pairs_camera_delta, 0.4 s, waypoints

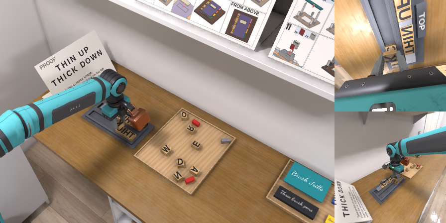R -199 46 1385, 0 67 74, 64 -57 52, 33. Base. Camera 1137, 1 -67 -75

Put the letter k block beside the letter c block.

position x=-23 y=+1 z=+36 rotation rx=+0.5 ry=-4.2 rz=-4.0 grip=-5
